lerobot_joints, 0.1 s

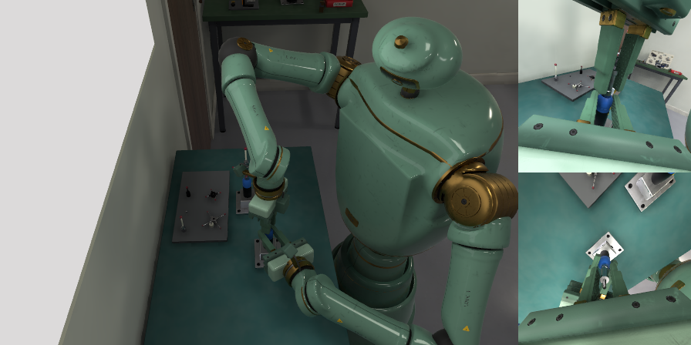R joints 121 11 -111 105 -95 83 -67, 405 -5 127, 0 0 -100, -77 -63 0, 20. L joints 29 35 -43 114 117 -47 130, 406 -7 92, 8 -99 -10, -100 -8 0, 24. Torso joints 313. Base. Camera 665 535 895, -29 -65 -70, -91 41 -1
{"right_j1.pos": 121.4, "right_j2.pos": 11.4, "right_j3.pos": -110.6, "right_j4.pos": 105.5, "right_j5.pos": -94.6, "right_j6.pos": 82.6, "right_j7.pos": -66.7, "right_grip.pos": 18, "left_j1.pos": 29.3, "left_j2.pos": 34.8, "left_j3.pos": -42.5, "left_j4.pos": 113.8, "left_j5.pos": 117.3, "left_j6.pos": -47.0, "left_j7.pos": 130.3, "left_grip.pos": 22, "t1.pos": 312.8, "forward.pos": 0.0, "left.pos": 0.0, "turn_left.pos": 0.0}

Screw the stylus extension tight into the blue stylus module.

{"right_j1.pos": 121.8, "right_j2.pos": 11.3, "right_j3.pos": -111.1, "right_j4.pos": 105.3, "right_j5.pos": -93.9, "right_j6.pos": 82.2, "right_j7.pos": -96.8, "right_grip.pos": 18, "left_j1.pos": 29.3, "left_j2.pos": 34.7, "left_j3.pos": -42.6, "left_j4.pos": 113.7, "left_j5.pos": 117.3, "left_j6.pos": -47.0, "left_j7.pos": 130.3, "left_grip.pos": 0, "t1.pos": 312.7, "forward.pos": 0.0, "left.pos": 0.0, "turn_left.pos": 0.0}
